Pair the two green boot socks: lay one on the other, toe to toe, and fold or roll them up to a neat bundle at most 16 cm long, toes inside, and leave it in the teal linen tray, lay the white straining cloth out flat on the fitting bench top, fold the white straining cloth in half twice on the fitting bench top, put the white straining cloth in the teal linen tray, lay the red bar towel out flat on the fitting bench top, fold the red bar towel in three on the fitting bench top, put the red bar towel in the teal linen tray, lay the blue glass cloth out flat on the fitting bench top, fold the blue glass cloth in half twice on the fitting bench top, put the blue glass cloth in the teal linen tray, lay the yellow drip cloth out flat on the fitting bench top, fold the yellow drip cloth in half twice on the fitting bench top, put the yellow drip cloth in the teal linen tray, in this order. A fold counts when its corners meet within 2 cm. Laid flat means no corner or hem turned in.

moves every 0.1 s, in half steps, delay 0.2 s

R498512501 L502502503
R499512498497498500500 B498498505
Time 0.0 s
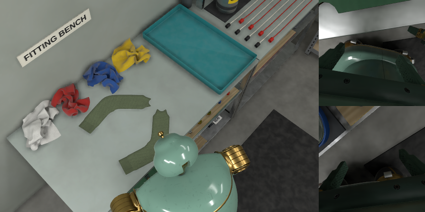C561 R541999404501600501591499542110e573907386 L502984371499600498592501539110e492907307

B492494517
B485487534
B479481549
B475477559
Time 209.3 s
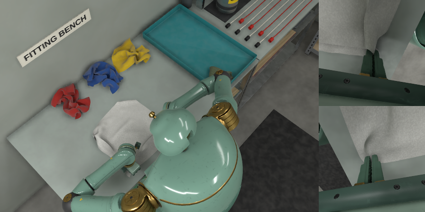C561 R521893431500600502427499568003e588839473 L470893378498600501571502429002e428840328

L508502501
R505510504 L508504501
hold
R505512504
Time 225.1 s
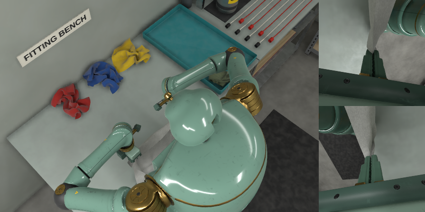C561 R525843426511599492427514567001e593787465 L475843373508599490570488430002e437786322

R463544538 L464540539e508522471
R464542535 L463538538
R464540535 L464538539
R464538535 L464536542
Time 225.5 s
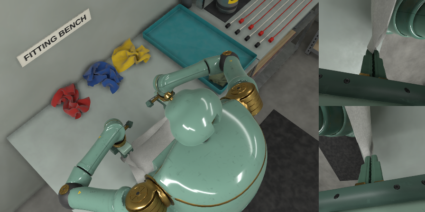C561 R516852435511599492427514567001e588791463 L466852381508599490570487430002e440791323

R466540535 L465534544501500502500
R468542537 L465532544
R466538541501500504500 L467530542
R461534544 L468530541
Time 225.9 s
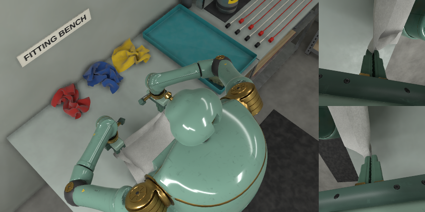C561 R507860442511599492427514567001e580794460 L457860390508599490570487430002e443794327

R460530543502500503500 L465530544502500503500
R460528543 L464530545505500504500
R463526540504502505500 L464526542
R469524536 L468520537502498503500
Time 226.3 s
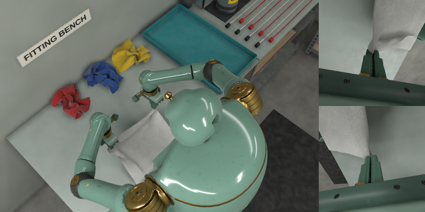C561 R499867451510599492427513567001e572797457 L448867398507599490570488430002e447796335

R478520527 L477510530502498503500
R483512518 L486504521
R492504509 L496500511
hold
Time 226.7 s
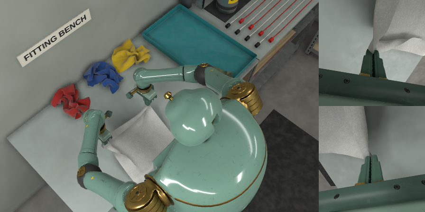C561 R491873458509599493427511567001e563798453 L440873405506599492571490430002e452796343

R504502499501500502500
hold
L504498499
hold
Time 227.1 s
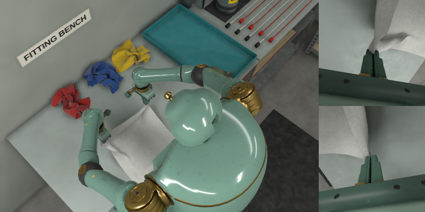C561 R490873459508599494427510567001e561797452 L439873407505600493571491430002e453796344

hold
hold
hold
hold
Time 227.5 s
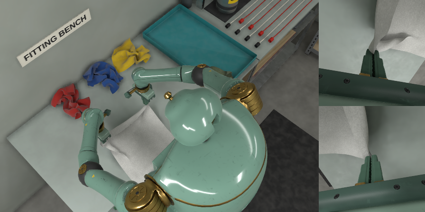C561 R490873459508599494427510567001e561797452 L439873407505600493571491430002e453796344

hold
R507500500
Re444500475 Le488502491
L506496498
R504502499e443506481 Le483510488
Re444506485 Le482514489
Re446510488 L504500499e479516486
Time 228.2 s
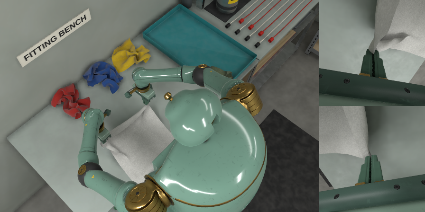C561 R490873459508599494427510567001e562799452 L439873407505600493571491430002e452797344

Re444510489 Le478514487
R504502499e446514491 Le476518485
Re445516494 Le475520484
R503502500e444518495 Le472524483
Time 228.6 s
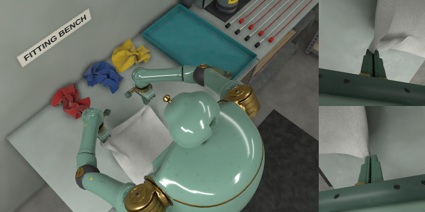C561 R490873459508600494427510567001e563802455 L439873407505600493571491430002e449800342

Re445520497 Le472526483
Re444522499 Le471526482
Re444522499 Le470526483
R504502502e443522501 Le470526483
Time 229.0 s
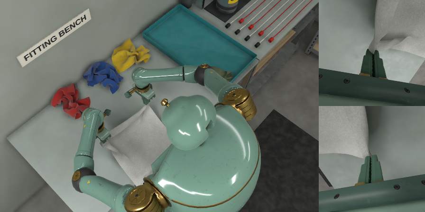C561 R490873459508600495427509568001e565808459 L439872407505600493571491430002e444806341

Re441520502 Le470526483
Re442520503 Le471528482
Re440520503 Le471526482
Re440520503 Le471526482
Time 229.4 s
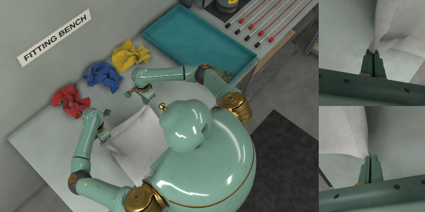C561 R490872460508600495427509568001e566813464 L439872407505600493571491430002e439811341

Re438518504 Le471526482
Re439518506 Le471528482
Re438516507 L504500502e471528482
Re438516507 Le471526482
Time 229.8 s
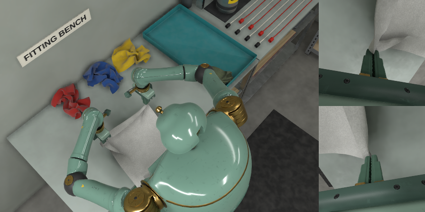C561 R490872459508600495427509567001e566819468 L439872407505600493571491430002e434816341

Re438516507 Le473528480
R503506500e436514505 L504500502e474526479
Re435510504 Le476524478
Re437506503 L504502502500500500500e479524478
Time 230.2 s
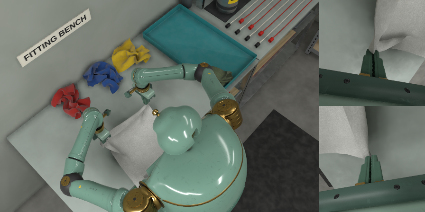C561 R490872459508600495427509568001e565823473 L439872407505600493571491430002e429820342

Re437506500 Le480522477
Re438504497 Le483520478
Re439502496 Le485520476
hold
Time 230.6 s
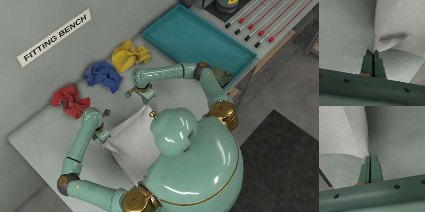C561 R489873459508600495427509568001e564826477 L439873407505600493571492430002e425822343

R504506502e440500493 L506502501e488520474
hold
hold
hold
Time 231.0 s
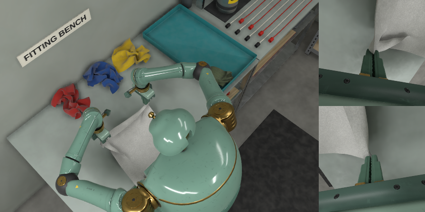C561 R489872459508600495427509567001e564827478 L439873407505600493571492430002e424823343

R504506499
hold
hold
L504500502
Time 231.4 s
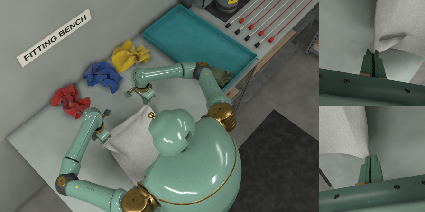C561 R490873459508600494427510568001e564828478 L439873407505600493571492430002e424824343

R504506502 L502502503
R499510506 L500506507
R494516509497500500500 L497510512499500498500
R491522514496500498500 L489516516498500497500
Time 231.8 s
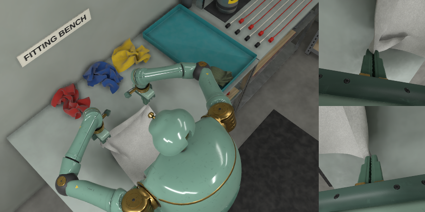C561 R490873459508600494427510568001e564828478 L439873407505600493571491430002e424824343

R487526520496500498500 L484522519496500498500
R482528523496500498500 L481526522496500498500
R482530526496500498500 L480526523498500497500
R482530526496500498500 L481526524498500497500
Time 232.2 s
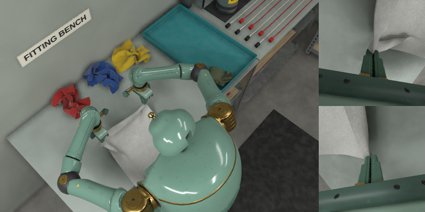C561 R487876462510599492427512567001e561830477 L436876410507599491571489430002e425826346

R481528524496502498500 L482524526498500497500
R480528527 L480522527498500497500
R482528526499500498500 L480522527
R480526523 L481522524499500498500
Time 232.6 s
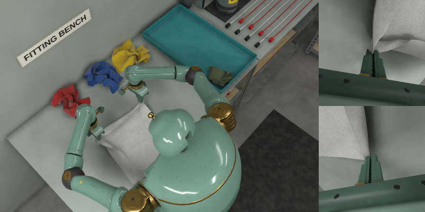C561 R482882468512599489428516567001e555832475 L431882415510599488570485431002e428829351

R478522524497500500500 L480520523
R476520525497500500500 L478518524499500498500
R478520524499500498500 L481516524
R480518520 L484516522498500501500
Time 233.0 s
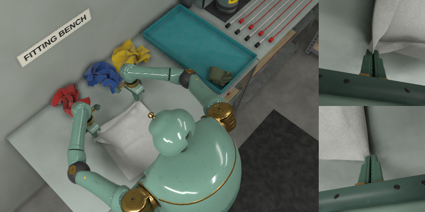C561 R476887473514598487428519567001e548834471 L425887420512598487570482431002e433830357

R482514513500500500500 L486514518498500501500
R488510507 L490510513
R494504502500498503500 L495506506500500500500
hold
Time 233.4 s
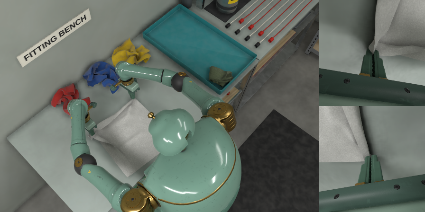C561 R471891478516598486428521567001e538833466 L420891426513598485570480431002e439830366

R506500495
hold
hold
R504496489
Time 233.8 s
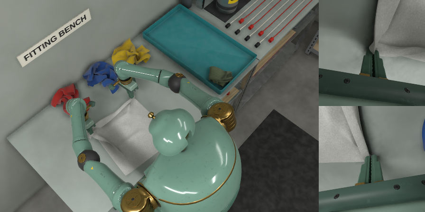C561 R469891480515598486428521566001e536832465 L419892427513598485569480431002e441829369

hold
L505498494
hold
L507498492
hold
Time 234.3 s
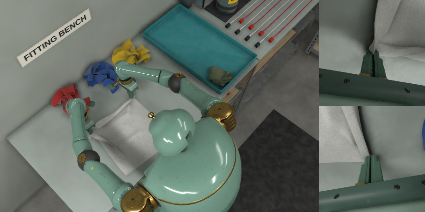C561 R469891480515598486428521567001e536832465 L418892427513598485570480431002e441829369

hold
R504498492504498505515 L506496495502500503514
R508500494506500508521 L506494495506500508521
R509500496511500512500 L507494492511500512500
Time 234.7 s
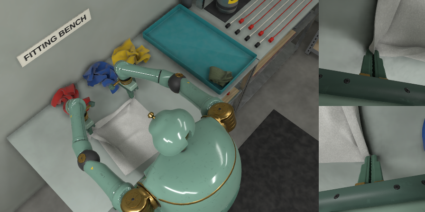C561 R469891480515598486428520567001e536832465 L418892427513598485570480431002e441829369

R508498494514500515516 L508492494514500515515
R506498495515500516500 L506492495515500516500
R509502498515500516507 L505494496515498516508
R508502497511500514500 L505496496512498513500
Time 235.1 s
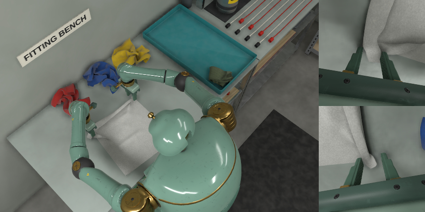C561 R470891479507600495427508568038e543835468 L419891427504600494571493430038e436831361

R505500496507500510500 L506496498509500508500
R504500499
hold
R504504499498500501500
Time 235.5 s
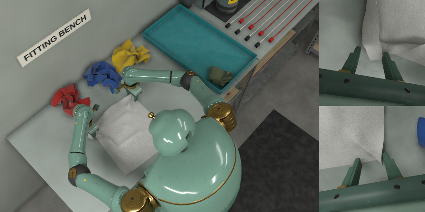C561 R470891479498600504427496568045e550837471 L419890426495600503571505430046e432833355

L507498500
hold
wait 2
R503504500504500505500 L504502499504500505500
R503504500509500508500 L504504499507500510500
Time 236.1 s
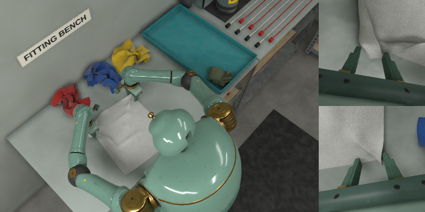C561 R470891479498600503427496568045e551837471 L419890426495600502571505430046e432833354

R503504500512500513500 L504506499512500513500
R501504504514500515500 L506506501514502515500
R498502507508500511500 L502506503
R493502508 L499502508502500503500
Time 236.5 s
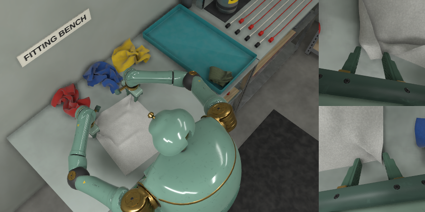C561 R470891479492599509427488567045e554838472 L419891426489599508571513431046e431835351

R491504512 L491500512
R489504516 L488500514
R486502518 L485498516
R483500520 L483498518
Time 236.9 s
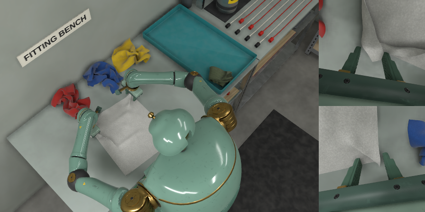C561 R468891481488598513428482567045e554839472 L417892428485598512570519431046e431836351

R484500519 L486500515
R488502517 L490500513
R489504516 L491498514
R488506514501500502500 L490498517501500502500
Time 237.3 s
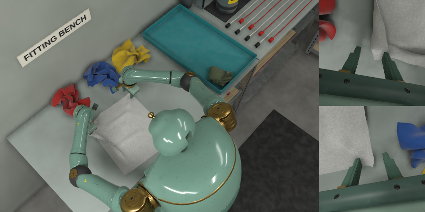C561 R464891485488598513428483567045e550838470 L413891432485598512570519431046e433835355

R487504512 L489498518
R487500512 L488496517
R490498513 L490496513
R491500512502502503500 L493498510501500502500
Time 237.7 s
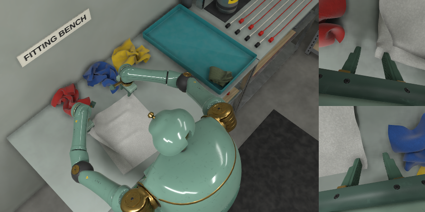C561 R460892488488598513428482567045e545837469 L409891436485598512570519431046e435833359

R494500509 L496498505
R499500506 L500498503
L503498500
hold
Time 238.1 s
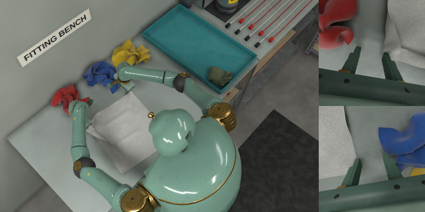C561 R457891491487598514428481567045e541835467 L406891439484598513569520431046e437832362

R506502498498500501500
hold
hold
R506500498
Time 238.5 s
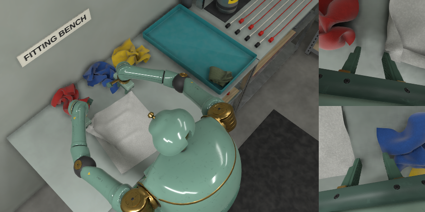C561 R457891492487598514428481567045e541835467 L406891439484598513569520431046e437832363

hold
hold
R505500496
hold
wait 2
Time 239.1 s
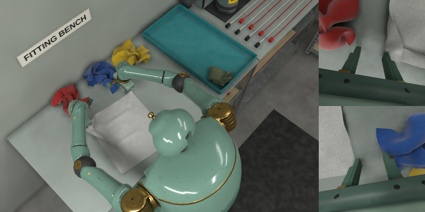C561 R456891492487598514428481567045e541835467 L406891439484598513569520431046e437832363

R509488498 L506486495
R513472498 L508470494
R518456497497500500500 L512452489499500498500
R522446493496500498500 L516440485498500497500
R532440489495500496500 L520434480494500495500
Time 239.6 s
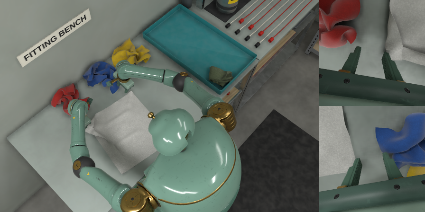C561 R457888492487598514428481567045e542834468 L406888439484598513569520431046e436831362

R541436484492500493500 L527430472492500493500
R548436481491500492500 L534432465491500492500
R553436477491500492500 L533434458491500492500
R555438473491500492500 L537436452491500492500
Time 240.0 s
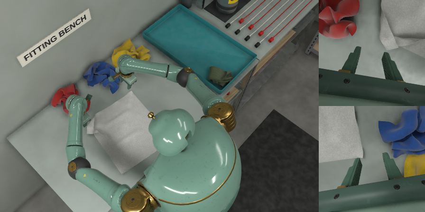C561 R463875490490599511428485567045e547830472 L409875435487599510570516430046e432826359

R556440468491500492500 L540436450491500492500
R559442465491500492500 L540434450490500490500
R560444467491500492500 L541434452490500490500
R559444468492500493500 L542438453
